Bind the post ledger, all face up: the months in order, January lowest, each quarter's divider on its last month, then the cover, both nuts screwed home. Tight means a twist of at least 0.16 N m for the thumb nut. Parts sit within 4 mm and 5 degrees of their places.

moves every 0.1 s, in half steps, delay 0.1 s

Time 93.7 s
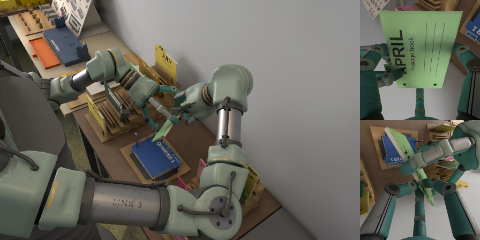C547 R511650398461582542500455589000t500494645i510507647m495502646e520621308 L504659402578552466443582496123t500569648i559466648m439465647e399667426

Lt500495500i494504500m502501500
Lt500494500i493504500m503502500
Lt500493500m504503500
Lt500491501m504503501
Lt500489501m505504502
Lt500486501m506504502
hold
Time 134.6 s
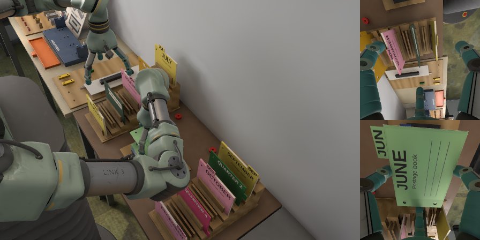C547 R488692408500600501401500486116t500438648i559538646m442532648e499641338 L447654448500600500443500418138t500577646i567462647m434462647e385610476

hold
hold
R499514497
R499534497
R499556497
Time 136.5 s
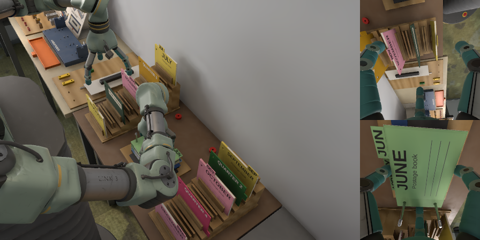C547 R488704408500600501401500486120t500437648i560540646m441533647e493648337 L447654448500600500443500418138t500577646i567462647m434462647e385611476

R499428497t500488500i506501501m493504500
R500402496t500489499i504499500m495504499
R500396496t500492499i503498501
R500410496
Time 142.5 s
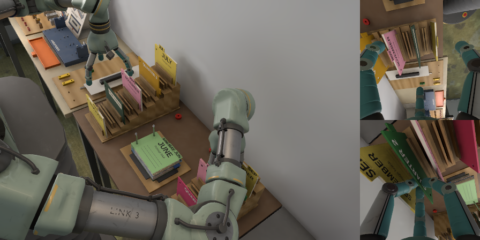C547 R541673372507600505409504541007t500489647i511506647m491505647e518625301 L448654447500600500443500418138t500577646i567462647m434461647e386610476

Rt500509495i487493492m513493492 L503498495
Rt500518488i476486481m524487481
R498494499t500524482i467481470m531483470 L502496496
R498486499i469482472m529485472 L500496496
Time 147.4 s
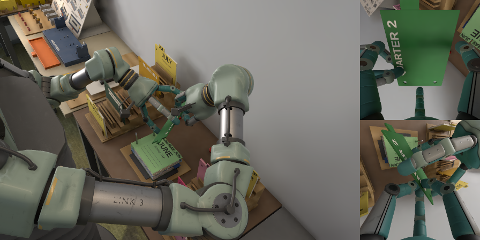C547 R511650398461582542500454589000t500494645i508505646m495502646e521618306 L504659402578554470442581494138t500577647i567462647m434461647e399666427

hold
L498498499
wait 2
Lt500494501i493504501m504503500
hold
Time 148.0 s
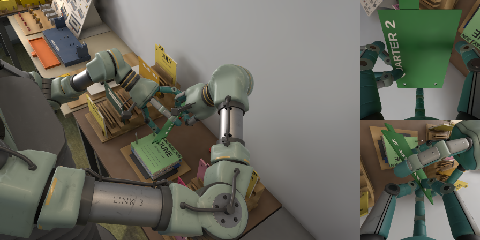C547 R511650398461582542500454589000t500494645i508505646m495502646e521618306 L505659401578554470442581494138t500577647i567462647m434461647e400666426

Lt500494501i493504501m504503500
Lt500495500i494503500m504503500
Lt500496500i494503500m504502500
Lt500496500i494503500
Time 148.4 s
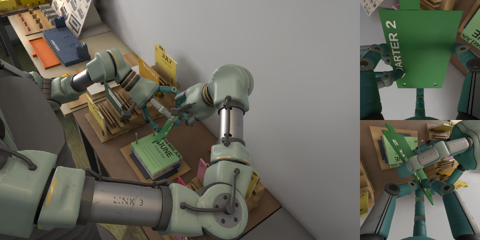C547 R511650398461582542500454589000t500494645i508505646m495502646e521618306 L505659401578554470442581494121t500569647i558466647m440466647e400666426

Lt500494500i493504500m503501500
Lt500493500i492506500m504501500
Lt500492500m505502500
Lt500490501i492506501m506503500
Lt500487501m507503501
Lt500485501m507504501
hold
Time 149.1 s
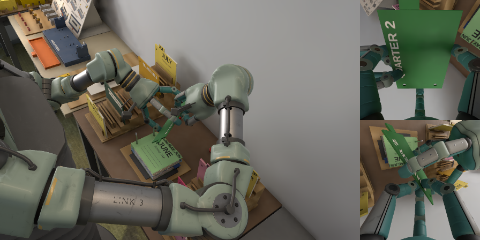C547 R511650398461582542500454589000t500494645i508505646m495502646e521618306 L505660401578554470442581494117t500566647i556466646m442466646e400666426

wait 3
L497494501
hold
hold
Le499492520
Le495478547
Le492462574
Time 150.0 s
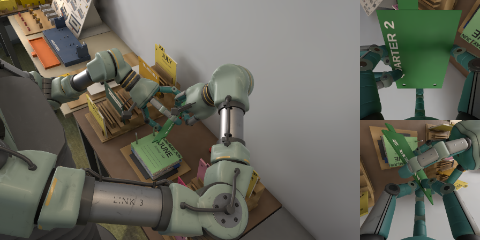C547 R511650398461582542500454589000t500494645i508505646m495502646e521617306 L505659401578554470442581494117t500565647i557465647m442466646e400666426

L496494500e491448589
Le494440593
Le496436589
R496500500 L496496500498502499500e500432585
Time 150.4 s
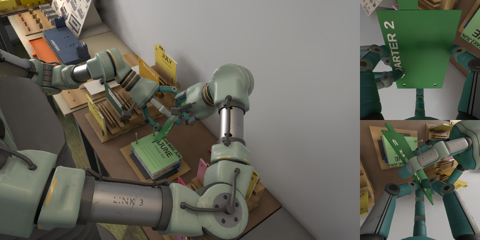C547 R511649398461582542500454589000t500494645i508505646m495502646e521617306 L505659401578554470442581495117t500565647i556465647m442466646e399660438

Rt500515491i478487485m521488484 Le502436572
R496502500t500504498i494497497m505497497
Rt500499500i501500500m499500500 L495498502
R495504502t500498500i502501500m498501500
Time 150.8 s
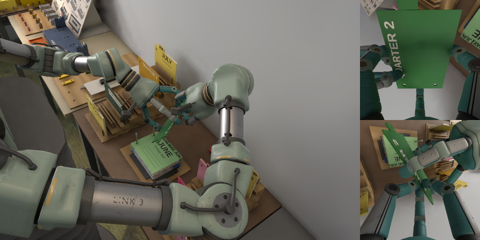C547 R511650398461582542500454589000t500493646i509506647m494503646e521617306 L505659401578554469442581494117t500565647i556465647m441466646e399651449

Rt500497499i502501499m498501499 L495498502
R495504502t500495499i503502499m495503499 L496500500
R497498501t500489501i510505499m489507500 L495502502
R500488496t500489502i511505500 L491508504500498500500
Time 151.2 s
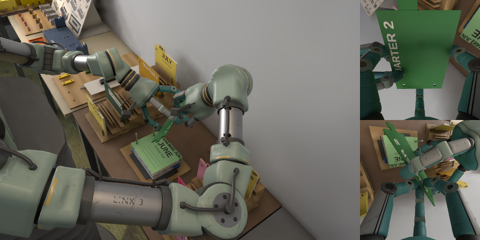C547 R511650399461582542500454589009t500488645i513508646m491505646e521618306 L504659402578554469442581494117t500564647i557465646m442465646e399650450

R507476486501498498500i507503500m492505501 L487514507500494504500
R513466469500492496500i501500501 L482522505496486512500
R520464447500480491500 L481528502494476521500
R522474424499464484500t500499500 L481530493490462533500
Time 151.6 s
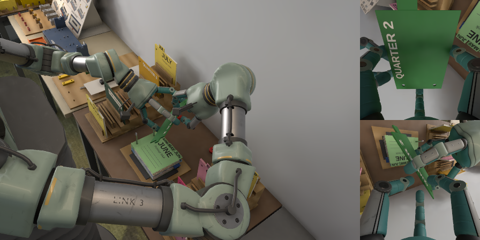C547 R512648397461582542499454589029t500479647i521512646m482511646e522616305 L503661403578555471441580493116t500564647i557465646m442465646e397650450

R520486405498450477500 L484530488489452544500
R518502391496440471500 L487528482489444550500
R516508383496432467500 L488528483487440554500
R514514382496428467500e498492445 L488530483487440554500e590482458
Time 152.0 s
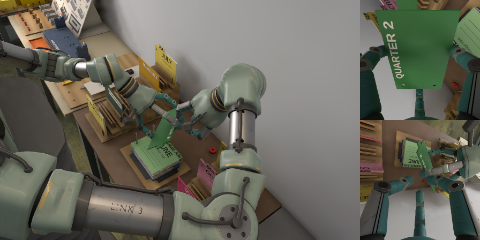C547 R515646384461586533476456586028t500478647i520511647m481511647e523612298 L501667402571569483430566475116t500564647i557464646m442465646e403652445

R510516386496426467500e496496449 L487530485486438555500e591466469
R506516398496428467500e495500455 L487530485488440556500e591458474
R504514411496428467500 L487530487488438556500e588454472
R502512423497428465500 L487530487488438556500
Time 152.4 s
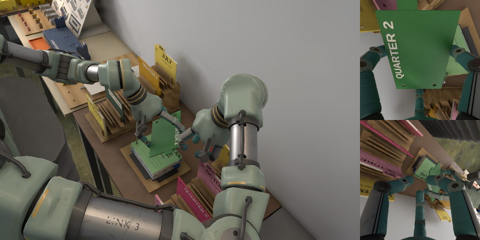C547 R518649366468593518439465571028t500478647i520511647m481511647e523611289 L499673400551586497426542448116t500564647i557464646m442465646e416649439

R503512432496428467500 L488532488487440554500
R501512436495428464500 L487536489488442552500
R502512438495428466500 L488544492488446547500
R501512440496430467500 L488554496490454542500
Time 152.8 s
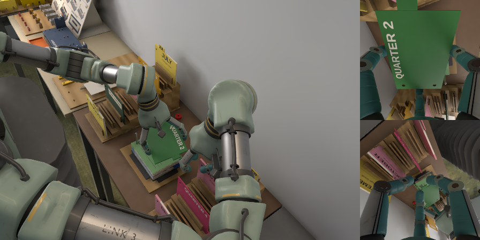C547 R519652353482598506410481538028t500478647i520511647m481511647e522611283 L496679397521598503440515422116t500564647i557464646m442465646e427643435

R498510445497436470500 L490558502492462534500
R498508454497448474500e487520471 L492554503495472524500
R496504467498462481500e490516479 L494542504495480515500
hold
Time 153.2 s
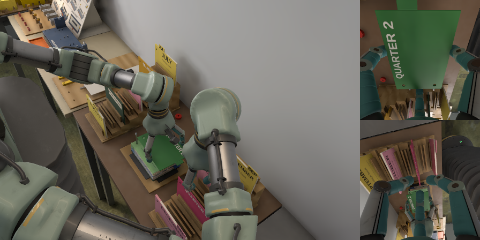C547 R520653346495600501401495510028t500478647i520511647m481511647e520612277 L495687397504600502454503411116t500564647i557464646m442465646e432640431

R497500492498488495500
hold
L497498501500500500500
R497498501500500500500 L497498501
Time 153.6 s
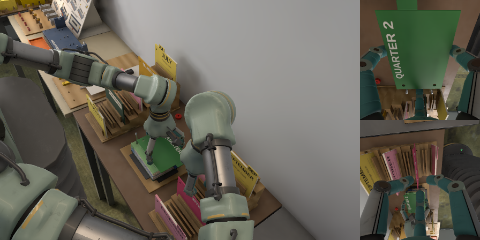C547 R520654343500600500400500499028t500478647i520511647m481511647e519613276 L494691398500600500458500409116t500564647i557464646m442465646e432642430

hold
Rt500494500i504503500m495503500 L494498504
Rt500486500i512507500m488507500 L487498513
Rt500479500i518511500m481511500 L478500527
R496496500t500475500i522513500m478513500 L469500540499502502500e473508527
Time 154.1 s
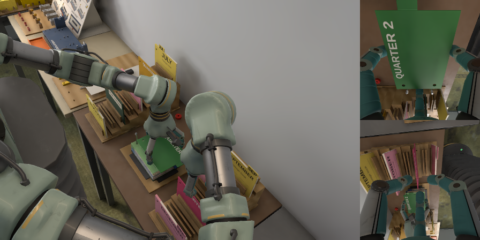C547 R520654343500600500400500500038t500472647i523513647m477513647e519613276 L494691398500600500458500409116t500564647i557464646m442465646e432642430

Rt500474500i524514500m476514500 L464498545497502501500
Rt500473500i525514500m476514500 L465498543
Rt500477499i524514499m476514499 L472498533
Rt500485500 L479498523
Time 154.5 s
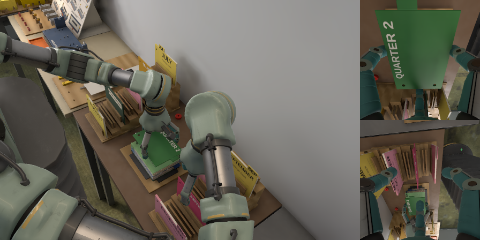C547 R520654343500600500400500500102t500440647i551529648m450529647e519613276 L490691404499600499458499409116t500564647i557464646m442465646e427643435

Rt500489499m491505499 L488500512
L492502507
Rt500497500 L496504503
Rt500501500 L497504501
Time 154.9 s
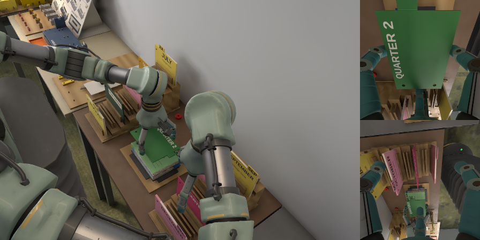C547 R520654343500600500400500500138t500422647i566538647m433538646e519613276 L488691407500600499458499409116t500564647i557464646m442465646e425643437

L497504501
hold
L497502501
hold
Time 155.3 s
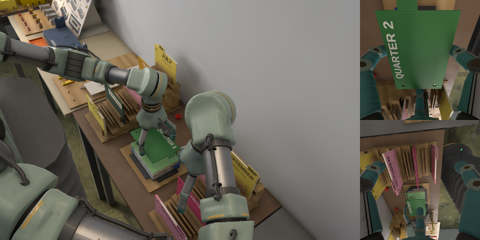C547 R520654343500600500400500500138t500423647i566538647m433539646e519613276 L488692407499600499458499409116t500564647i557464646m442465646e425644437

hold
hold
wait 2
L496514500
L496532500
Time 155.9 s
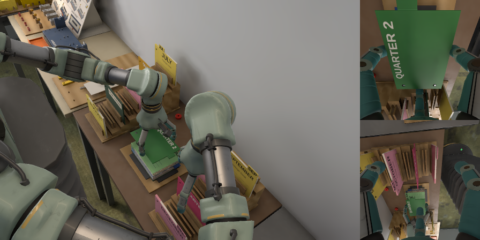C547 R520654343500600500400500500138t500423647i566538647m433539646e519613276 L488693407499600499458499409116t500564647i557464646m442465646e424644437

L496554500
L498562499
L497554501
L497536501
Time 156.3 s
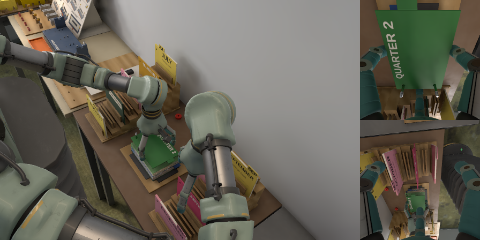C547 R520654343500600500400500500138t500423647i566538647m433539646e519613276 L488701407499600499458499409116t500564647i557464646m442465646e423647434

hold
R497496501
hold
hold
hold
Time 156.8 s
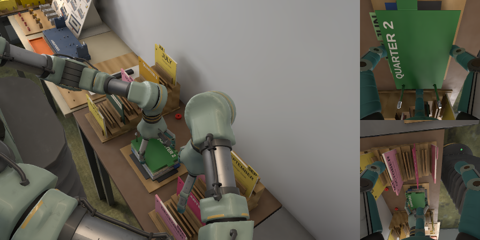C547 R520654343500600500400500500138t500423647i566538647m433539646e519613276 L488704407499600499458499409116t500564647i557464646m442465646e422650433

L497500501
L497502501
hold
Lm500502501
Lm500503502
Lm500504502
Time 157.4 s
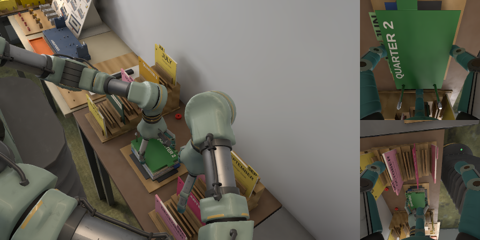C547 R520654343500600500400500500138t500423647i566538647m433539646e519613276 L488704407499600499458499409117t500564647i557464646m442465646e422650433

Lm502506502
Lm505507501
Lt500491501i494507502m505505501
L496498500t500497500i498502500m502501500
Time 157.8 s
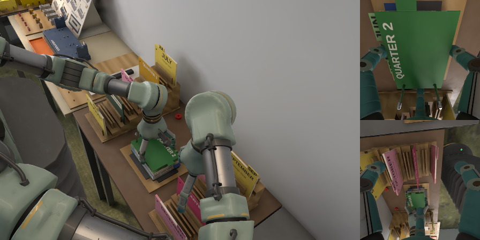C547 R520654343500600500400500500138t500423647i566538647m433539646e519613276 L488705407499600499458499409117t500564647i556463646m439466647e422650433

Lt500501500i501500500m499498500
L496496500t500502500i502499500m497498500
L497492501t500503500i503499500m496498500
L497478501t500504500i503498500m496498500e505496498
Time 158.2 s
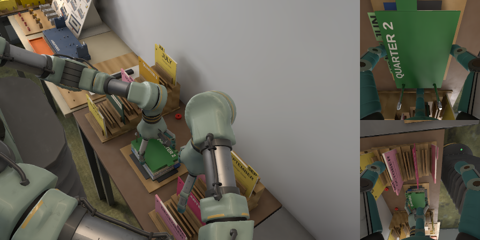C547 R520654343500600500400500500138t500423647i566538647m433539646e519613276 L488705407499600499458499409122t500566647i559462646m438465647e422650433

L497460501t500510500i507498500m494496500
L498426499m497498500
L498400499i505500501m499499500
L497394501t500502500
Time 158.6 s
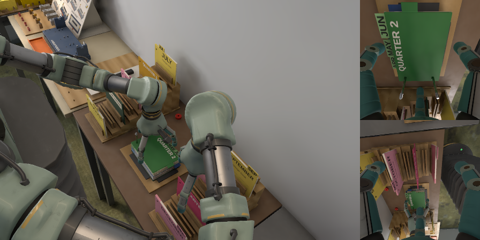C547 R520654343500600500400500500138t500423647i566538647m433539646e519613276 L488698407500600499458499409138t500576647i565460646m432461647e422648434

L496410500
L496440500i500501500
hold
hold
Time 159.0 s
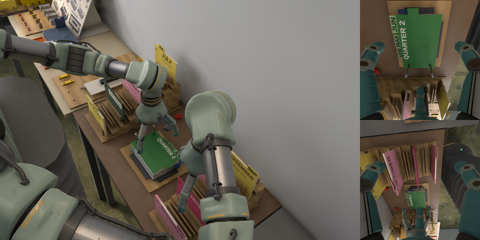C547 R520654343500600500400500500138t500423647i566538647m433539646e519613276 L488686407500600499458499409138t500577647i567461647m433462647e426640440

hold
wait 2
L498484513500502500500t500492500i493504500m507503500
L498468526501506498500t500488500i490506500m510505500
L501438552504510497500i490506500m509505500e501460534
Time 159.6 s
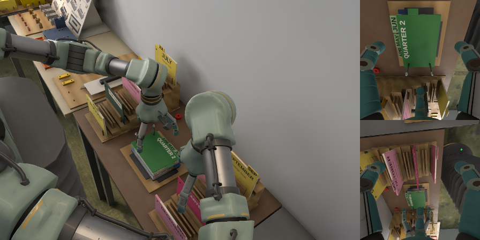C547 R520654343500600500400500500138t500423647i566538647m433539646e519613276 L488685407499600499457499410135t500575647i565462647m434462647e427638440

L501412574504516496500t500493499i491506499m509505499e498444548
L501390592507520495500t500496500i490506500m509505500e496426558
L502380604507522495500t500496500i490506500m509505500e494418562
L502380613508524493500t500494500i489506500m510506500e489418559
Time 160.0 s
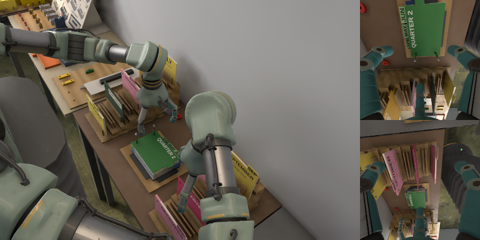C547 R520654343500600500400500500138t500423647i566538647m433539646e519613276 L488674417501600501452502413107t500563647i552470646m447469647e426631447

L502388622508524493500t500492500i490506500m510506500
L503402633508524493500t500492500i490506500m510506500e476428553
L503414642510526494500t500492500i490506500m510506500
L504426649510528494500t500492500i490506500m510506500
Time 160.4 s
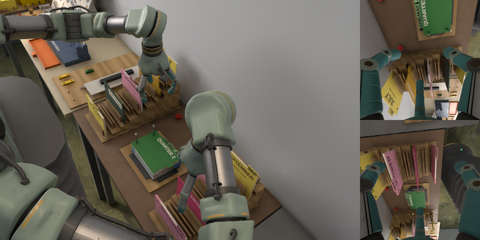C547 R520654343500600500400500500138t500423647i566538647m433539646e519613276 L489657434505600505441507420084t500555647i540477647m458476647e423619456

L504432654511528492500t500492500i490506500m511506500
L505440657509528491500t500489500i490506500m511506500e488486514
L504448658509526491500t500488500i490506500m511506500e497494505
L505468657510526494500t500488500i490505500m510506500e508506493
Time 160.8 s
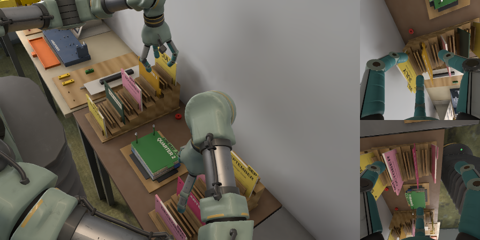C547 R520654343500600500400500500138t500423647i566538647m433539646e519613275 L491647457510599508431513429059t500545647i529484647m470483647e419613462

L503492651510524494500t500487500i495503500m505503500
L501520632509522496500t500487500i496502500m504503500
L498542606507516495500t500496499i498501499m503502499
L498550571506512496500t500494497i489506495m512507495
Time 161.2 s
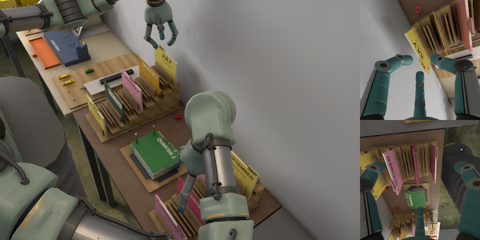C547 R520654344500600500400500500138t500423647i566538647m433539646e519613275 L492644481515598510422518439035t500528647i520488647m479488647e420613461

L498546539t500496500i499501500m501500500
L499530515t500493498i494504497m507504497
L498514504t500487495i486508492m514508492
Lt500500501i504498502m496498501
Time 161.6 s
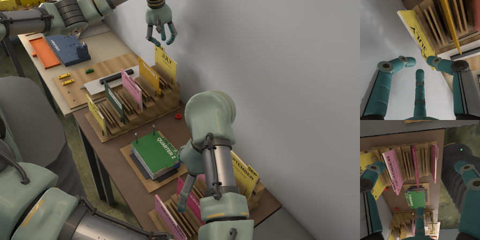C547 R520654344500600500400500500138t500423647i566538647m433539646e519613275 L493651490517598512420520444022t500522646i515491645m485491645e420616460

hold
hold
hold
hold
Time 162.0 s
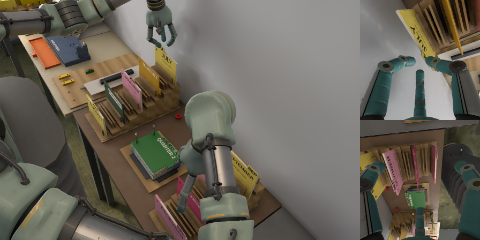C547 R520654343500600500400500500138t500423647i566538647m433539646e519613275 L493652490517598512420521444025t500521646i517490646m483490646e420617460

hold
L496496496
hold
hold
L495496497
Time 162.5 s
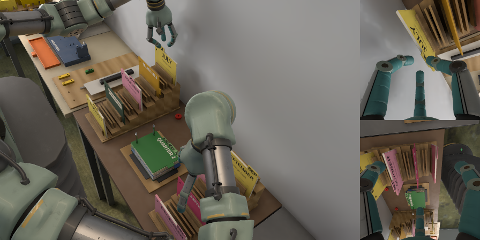C547 R520654343500600500400500500138t500423647i566538647m433539646e519613275 L493652490517598512420521444028t500522647i519489647m481489646e420617460

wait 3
L496512498
L496526498
L497542496
L497548496
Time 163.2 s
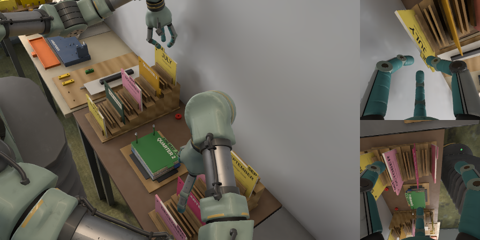C547 R520654343500600500400500500138t500423647i566538647m433539646e519613275 L493653490517598512420521444028t500522647i519489647m481489646e419618460

L495544497
L495536497
L496522498
hold
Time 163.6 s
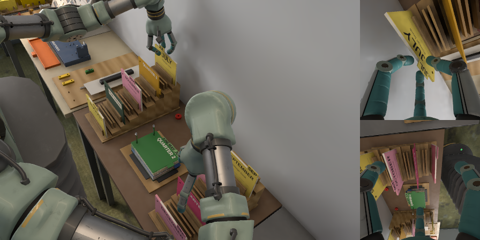C547 R520654344500600500400500500138t500423647i566538647m433539646e519613275 L493660490517598512420521444028t500522647i519489647m481489646e418621459

hold
L496498498
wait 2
Lt500495500i495503500m503502500
R496498503
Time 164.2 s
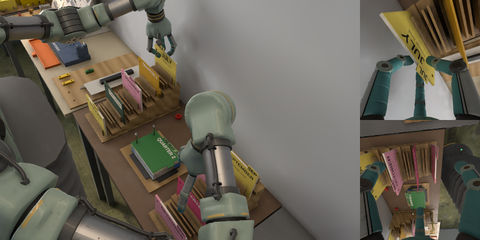C547 R520654343500600500400500500138t500423647i566538647m433539646e519613275 L493662490517598512420521444028t500522647i519489647m481489646e418622459

Lt500495500i495503500m504502500
R496498504 Lt500495500i495503499m504502500
Lt500495500i495503499m504502500
R494496504 Lt500495500i495503500m504502500
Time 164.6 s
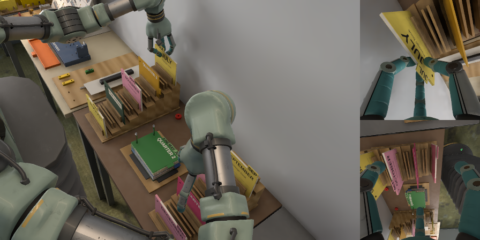C547 R520654344500600500400500500138t500423647i566538647m433539646e519613276 L493662490517598512420521444017t500516647i514492647m485491646e418622459

Lt500499500i496502500m504502500
R494496504 Lt500501500i495503500m504502500
Li495504499m504503500
R496498504 Li495504499m504503500
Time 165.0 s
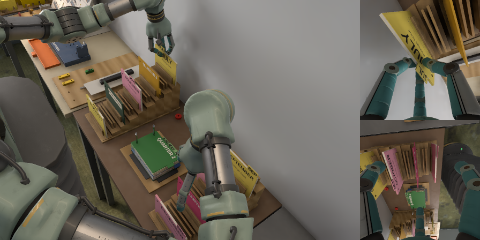C547 R520654344500600500400500500138t500423647i566538647m433539646e519613276 L493662490517598512420521444010t500514647i510493647m488493647e418622459

Li495503499m504503500
R496498503 Lm505503499
R496496503 L496494498t500498499i498502499m502501499
R493496505501498498500 L496486498t500488494i486509490m513508491
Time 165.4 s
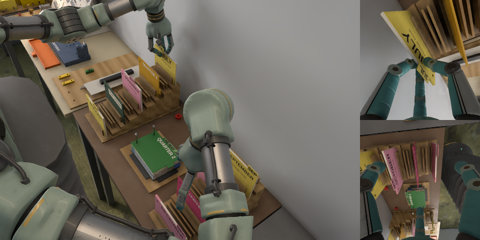C547 R520654345500600500400500500138t500423647i566538647m433539646e520613277 L493662490517598512420521444006t500516647i506496648m492495647e418622459

R488494512506492496500 L497464496t500479488i475515480m524514481
R479494523511484492500 L500438496t500473483i469519470m530518472
R463490542521472484500 L508402484
R449488562529460477500 L516374468498498499500i470518472m529517474
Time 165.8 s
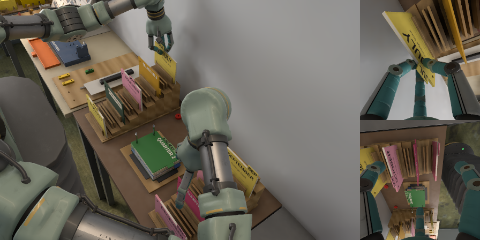C547 R519654347501600502400501497138t500423647i566538647m433539646e520614278 L493659490517598512420521444001t500513646i505497646m494497646e419621459

R437484578537450471500e485568544 L526356444496496498500
R430484588540444469500e478584554 L529356423493492501500
R427482593543442468500e468598560 L519380395486484502500e531412500
R425482597545440469500e458608566 L502414369476474504500e511422510
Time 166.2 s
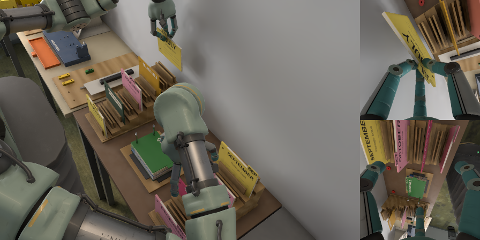C547 R511652357512597520404516475138t500423647i567538647m433539646e518622283 L496640483517598511421520442000t500513646i504497646m494497645e423610460

R424482599545440469500e445616571 L481454350466460505500
R423484600545440469500e430624574 L463490341456450507500
R422484602544440466500e412630579 L454520350449444508500
R424484603544442466500e392634578 L450542368445440508500
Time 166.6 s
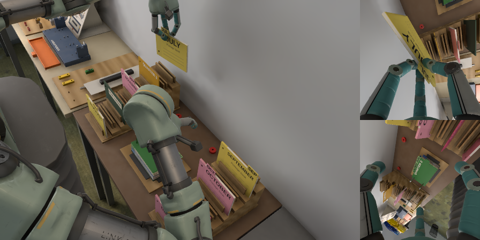C547 R500650373516587546421539453138t500423647i567539647m433539646e511638293 L496629462514599500431510428000t500513646i504497646m494497645e423600462

R428488600543442468500e376632575 L449558387442438509500
R435494599542444469500 L449568401440436508500
R450508596538450472500 L449574410440436508500
R465522592533456474500 L449576414441436506500
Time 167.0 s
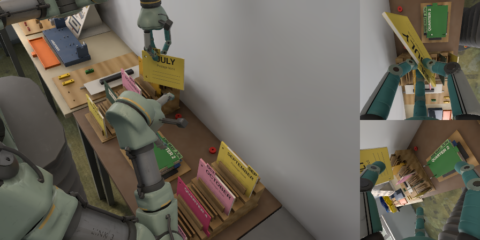C547 R489648390512572568445562444138t500423647i566539647m433539646e495657304 L489637443514596477457485411000t500513646i504497646m494497645e416606466

R481534587529464477500e391566526 L451572420445438506500
R490540578526470479500e411550518 L456564427450444506500
R497538564520476483500e433534514 L466548443462458505500
R499530547515482487500 L478532460473472505500
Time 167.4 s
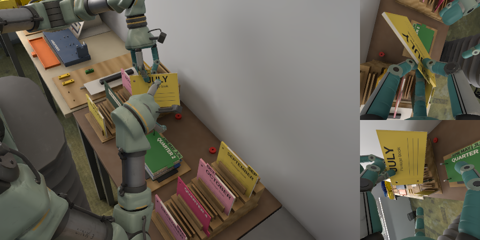C547 R485652404503559580466576445138t500423647i566539647m433539646e478668309 L482648430522587456488458410000t500513646i504497646m494497645e404621467

R500518527 L487516476486484502500
L494506486493492501500
hold
hold
